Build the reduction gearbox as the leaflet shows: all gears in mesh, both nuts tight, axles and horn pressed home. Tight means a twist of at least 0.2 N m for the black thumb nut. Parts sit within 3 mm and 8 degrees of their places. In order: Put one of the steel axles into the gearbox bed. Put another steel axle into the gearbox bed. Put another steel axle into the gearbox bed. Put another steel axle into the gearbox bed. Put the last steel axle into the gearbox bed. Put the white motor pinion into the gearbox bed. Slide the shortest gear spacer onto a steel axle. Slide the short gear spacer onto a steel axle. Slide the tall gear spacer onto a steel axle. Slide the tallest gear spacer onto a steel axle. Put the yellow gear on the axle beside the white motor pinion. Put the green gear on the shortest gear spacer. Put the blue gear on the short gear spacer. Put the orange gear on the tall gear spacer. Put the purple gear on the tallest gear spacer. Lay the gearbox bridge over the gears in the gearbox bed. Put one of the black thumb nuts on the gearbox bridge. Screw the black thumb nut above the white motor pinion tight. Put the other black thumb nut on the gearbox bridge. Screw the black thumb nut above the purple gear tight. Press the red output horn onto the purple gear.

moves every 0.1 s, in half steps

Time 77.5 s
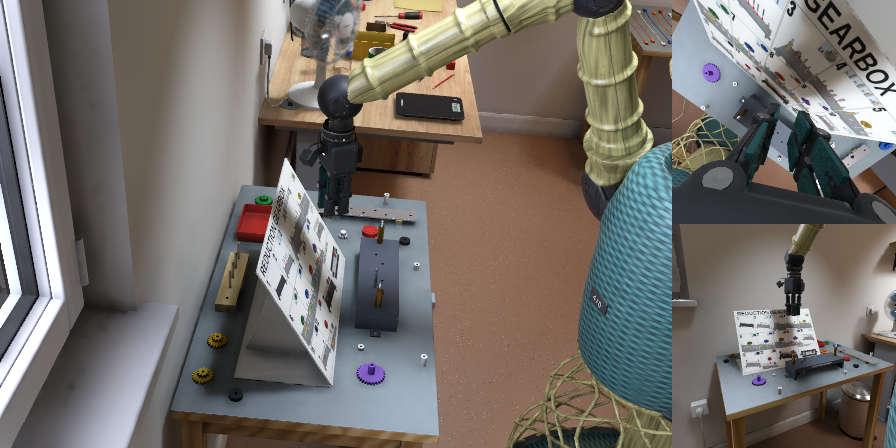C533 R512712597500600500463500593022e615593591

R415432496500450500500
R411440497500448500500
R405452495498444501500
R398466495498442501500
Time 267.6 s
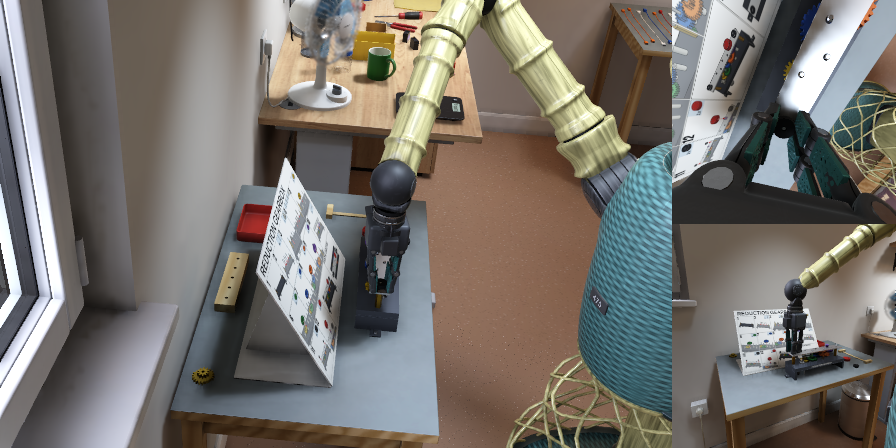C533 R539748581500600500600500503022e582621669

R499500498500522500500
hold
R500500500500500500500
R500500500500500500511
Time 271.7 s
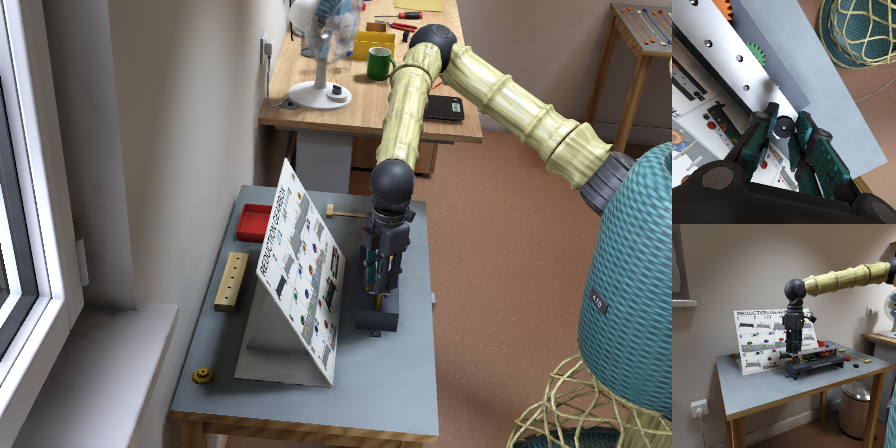C533 R539748581500600500554500416025e567667696

hold
R500500500500506500500
R500500500500536500500e502496499
R500500500500572500500e503490497
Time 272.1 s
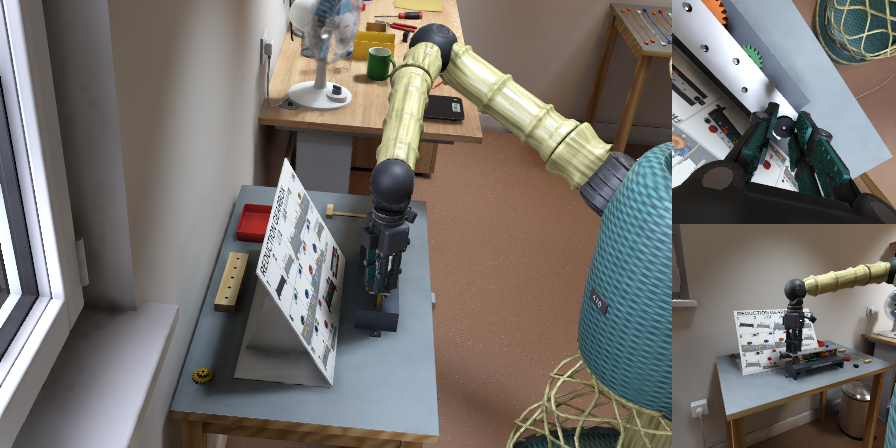C533 R539748581500600500543500410024e568666696

R500500500500592500500e503488495
R500500500500600500500
R500500500500604500500e505482494
R500500500502604499500
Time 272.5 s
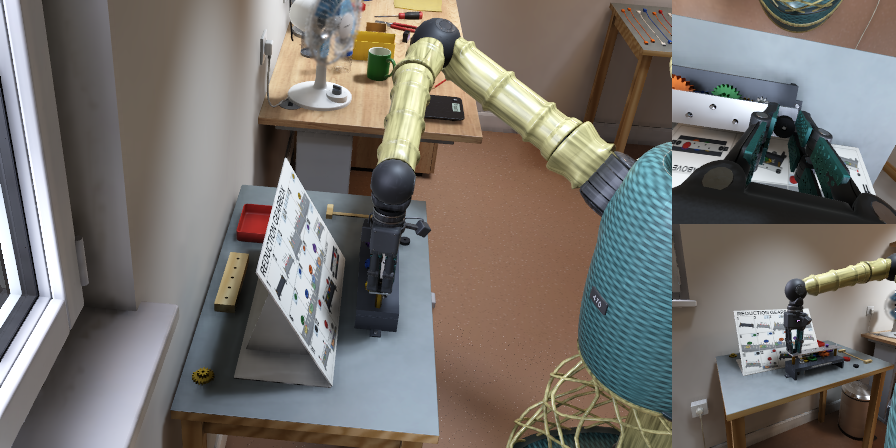C533 R539748581500600500481500402024e568663695

R500500500499604498500e506478492
R499500498499604498500e506480492
R499500498502604499500
R499500498502602499500e505474490
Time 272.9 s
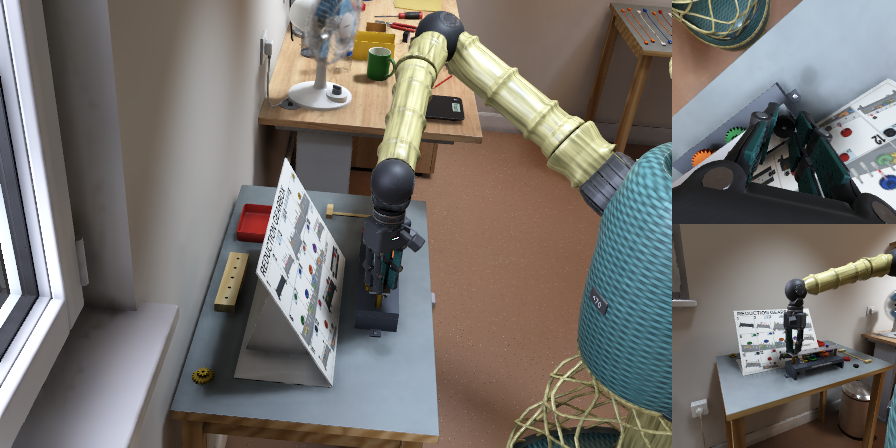C533 R539748581500600500411500454024e570657693

R499500498502602499500
R499500498499604498500e505476490
R499500498499604498500
R499500498499604498500e507474488
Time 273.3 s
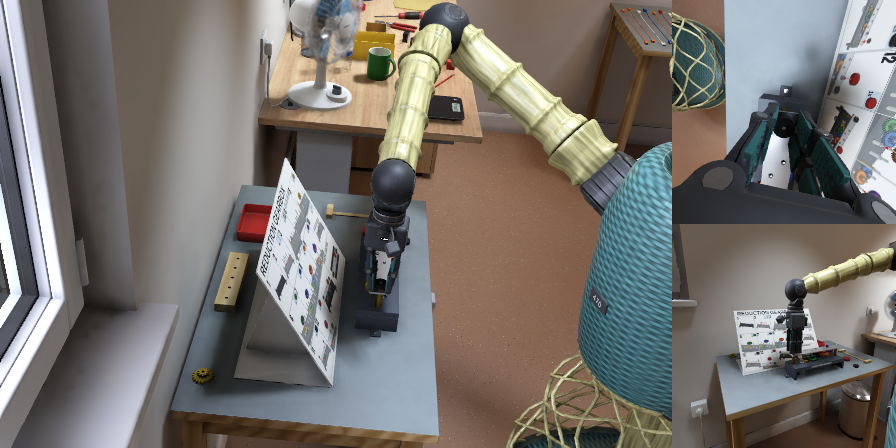C533 R539748581500600500405500531024e571651691

R499500498501604498500e507474488
R499498498499604498500e508472485
R499500498500604500500
R499500498500604500500e511466482
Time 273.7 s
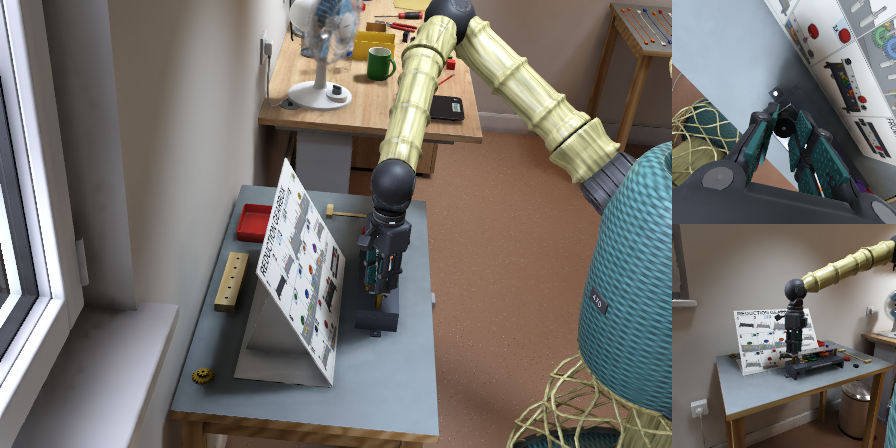C533 R539748581500600500447500585024e573644687

R499500498500604500500
R499500498500602500500e513466479
R499500498500604500500
R499500498499606498500e515458473
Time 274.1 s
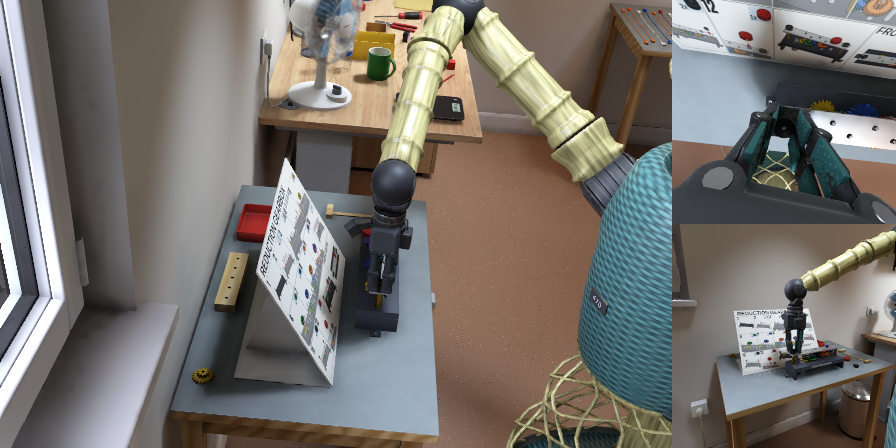C533 R539748581500600500533500594024e576636682

R499500498499608498500e514458471
R499500498500608500500e517454466
R499500498502608499500e519452459
R499500498502602499500
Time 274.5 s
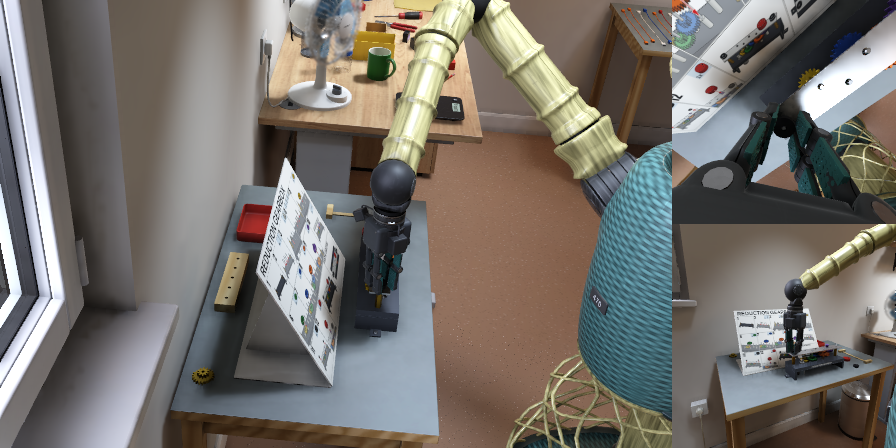C533 R539748581500600500592500540024e580627675

R500500500502588499500e519456459
R500500500502552499500
R500500500500518500500
hold
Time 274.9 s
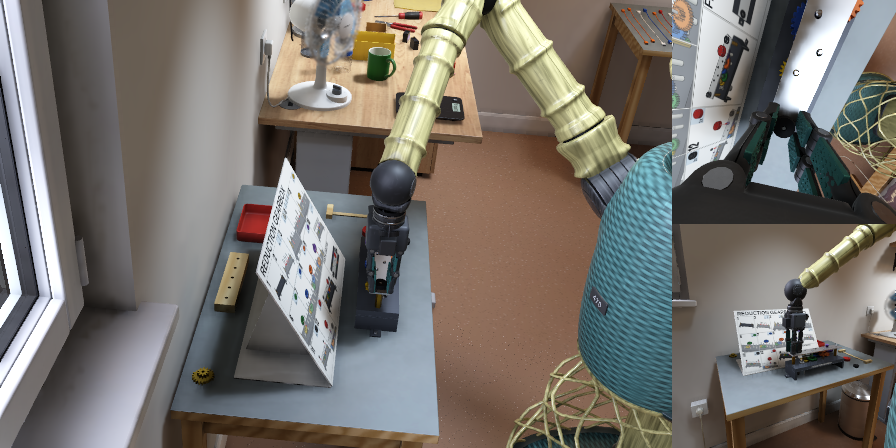C533 R539748581500600500600500498024e583621669

hold
R499500498500500500510
R499500498500500500509
hold
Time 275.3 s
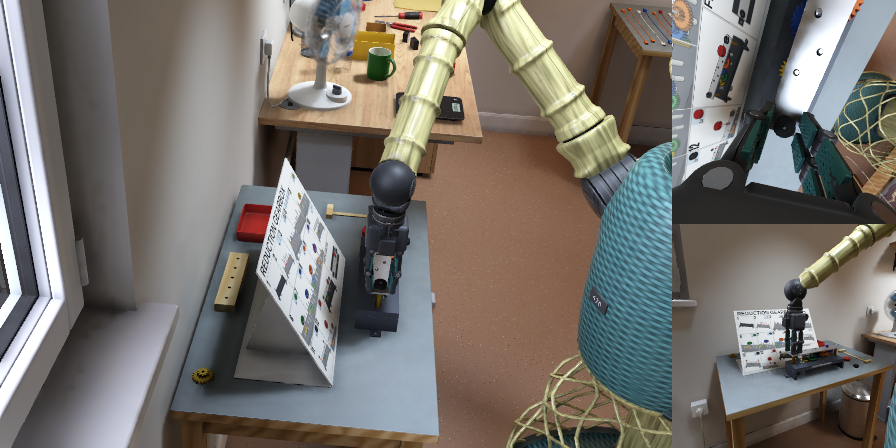C533 R539748581500600500600500498034e583621669

hold
R500498500500492500500
R500498500500460500500e490520522
R500500500500426500500e482538537
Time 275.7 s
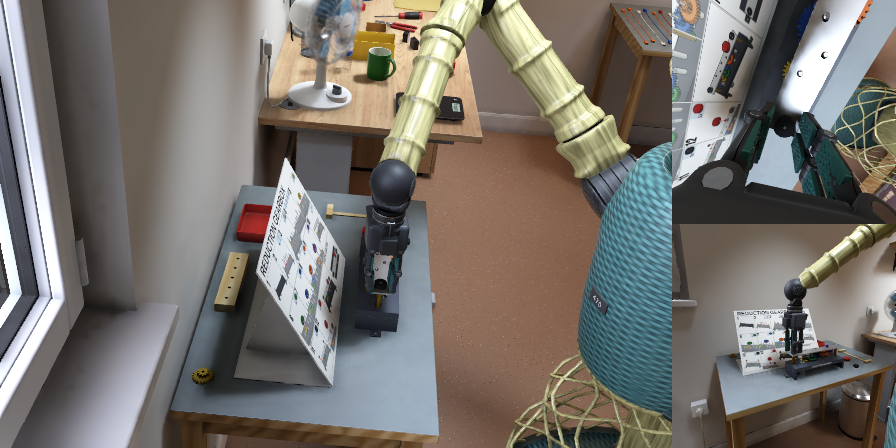C533 R539747581500600500599500512033e582622671

R501502502500404500500e479548542
R502500499500394500500e479550542
R501498498500392500500e480550537
R499500498500392500500
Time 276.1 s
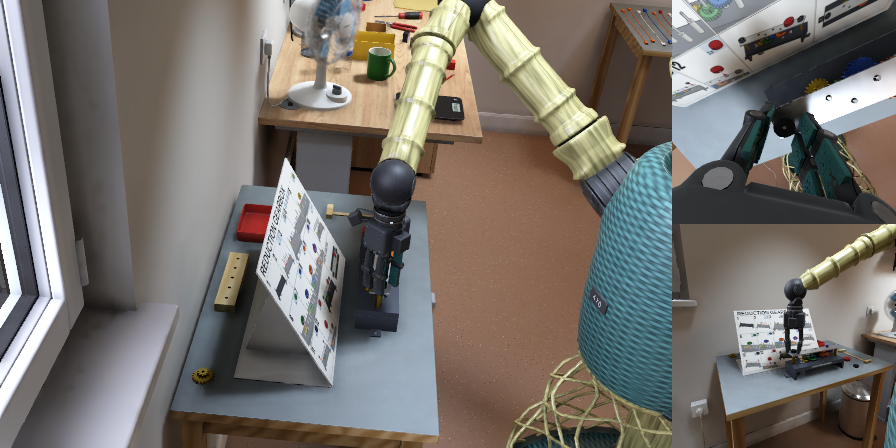C533 R539747581500600500563500578034e577633680

R500502500500394500500e484544530
R500500500498396501500
R500500500498396501500e487540525
R499500498500396500500e485538521
